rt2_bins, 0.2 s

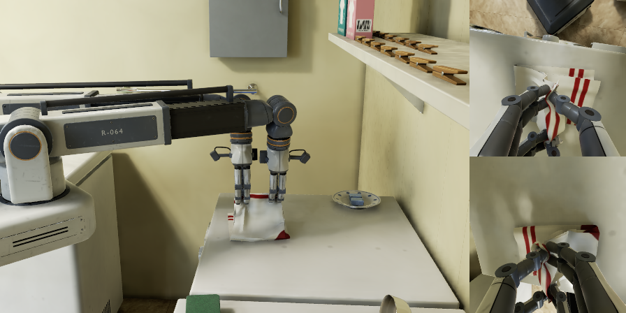R 613 -357 86, 9 14 -99, -61 -77 -17, 0, tips 0 -8 146, 12 5 147, -12 4 147. L 543 -302 83, -10 -13 -99, 61 78 -16, 0, tips 0 10 146, 12 -4 147, -12 -4 147. Camera -296 -1256 575, 62 73 -28, 76 -65 -1

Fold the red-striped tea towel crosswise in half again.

0 127 127 119 134 124 128 255 128 128 128 128 128 128 128 128 128 127 127 118 134 125 128 255 128 128 128 128 128 128 128 128 128
